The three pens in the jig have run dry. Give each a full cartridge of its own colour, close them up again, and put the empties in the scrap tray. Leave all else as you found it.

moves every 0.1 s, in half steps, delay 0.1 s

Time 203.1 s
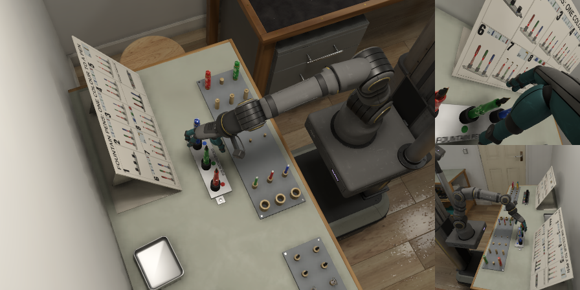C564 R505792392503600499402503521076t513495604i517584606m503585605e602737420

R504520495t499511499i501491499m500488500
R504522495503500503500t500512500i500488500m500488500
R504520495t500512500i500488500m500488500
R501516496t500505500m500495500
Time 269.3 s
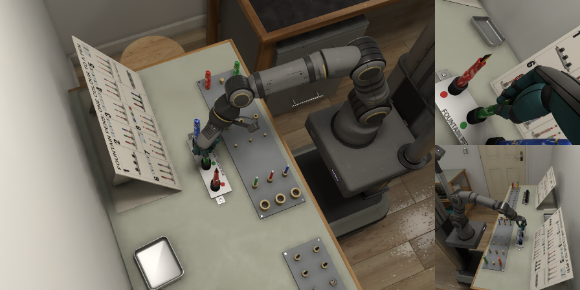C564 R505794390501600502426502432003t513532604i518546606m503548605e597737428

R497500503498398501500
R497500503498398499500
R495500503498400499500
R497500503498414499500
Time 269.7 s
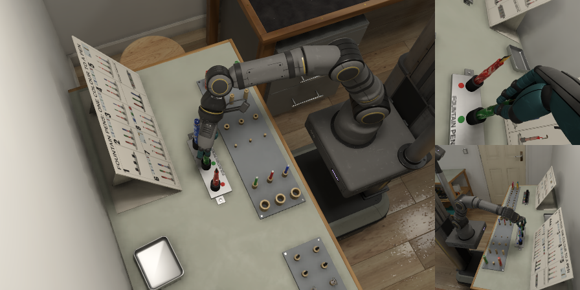C564 R505794390500600502473502404002t514531604i518545606m503548605e586743430

R497500503498432499500
R497496503498456499500t498513495i499491496
R496494501
hold
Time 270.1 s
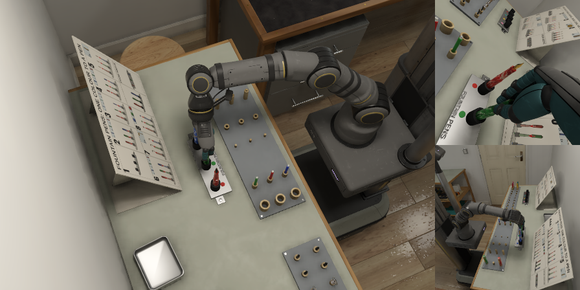C564 R505794390500600501513501401002t514531604i518545606m503548605e575753430

hold
hold
hold
Rt497514495
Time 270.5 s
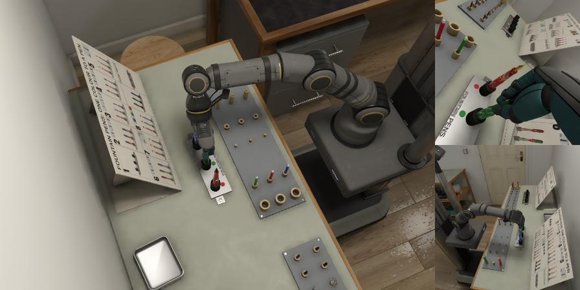C564 R505794390500600501517501401003t514531604i518545606m503548605e573754430

hold
hold
Rt499507497i500496498m501498499
Rt501500500i500501500m500499500
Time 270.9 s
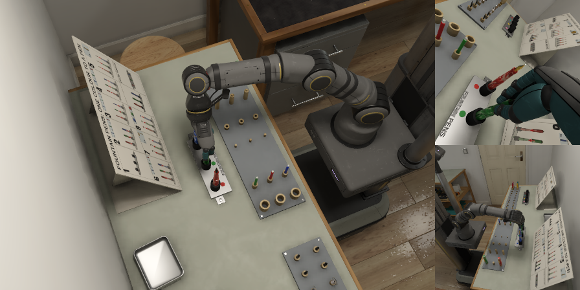C564 R505794390500600501517501401003t513531605i518545605m503548605e573754430

R498496499t501499500i500501500m500501500
R500498500499502502500t500499500i499501500m500502500
R499500502499518502500t500499500i500501500m500503500
R499500502500540500500t500498500i500502500m500503500
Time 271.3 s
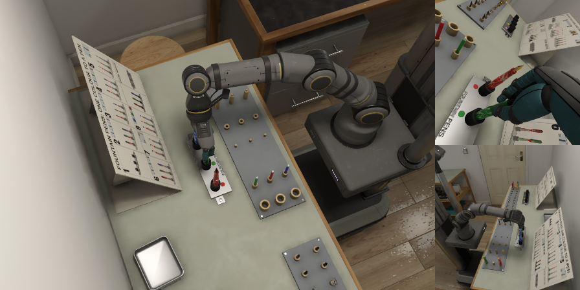C564 R505794390499600500517501401008t514528605i518548606m503549605e573754430

R499500502500570500500t499493499i500510499m500508500
R500500500502594501500i500511499m500506500
R502498501502610501500i500508499
R503498503500618500500t499499500i500502500
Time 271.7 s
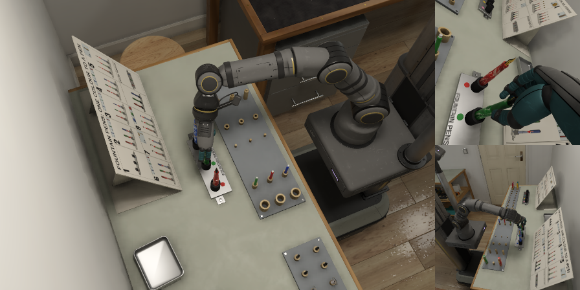C564 R505794390500600501480501402022t514522604i518557605m503556605e582746430

R501500502499622502500
R499500502499622502500i500498500
R498498499499622502500i500499500
R499498498499622502500
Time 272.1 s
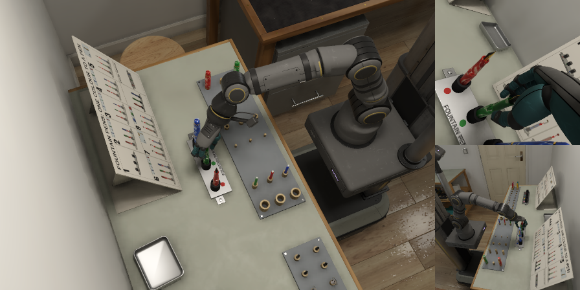C564 R505794391501600502424502435022t513522604i518557605m503557605e596738428

R497496497499622502500
R497498497501622502500
R496496499503622503500
R496496499503624503500
